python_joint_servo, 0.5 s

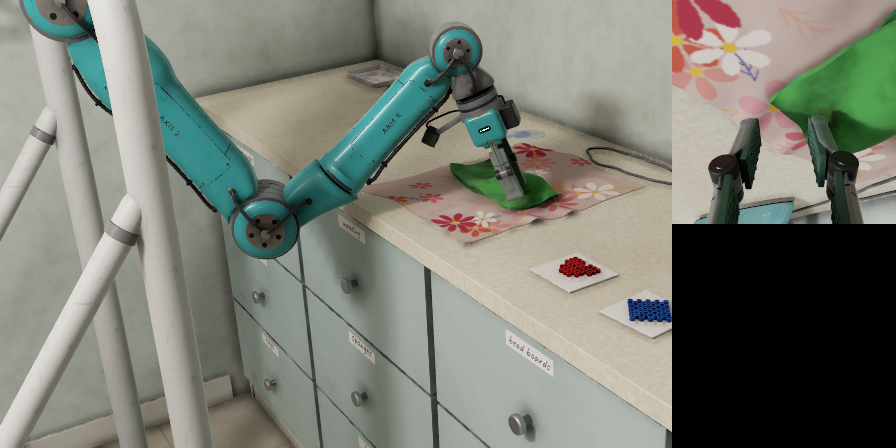R joints 24 27 107 -7 -113 14, 866 -282 46, 27 -25 -93, 67 74 -1, 36. Camera 35 -1389 600, 39 83 -40, 89 -46 -9
arm.servo_j([0.420, 0.465, 1.873, -0.127, -1.978, 0.239])
arm.gripper.move(0.036)

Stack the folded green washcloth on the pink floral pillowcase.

arm.servo_j([0.426, 0.456, 1.852, -0.101, -1.980, 0.257])
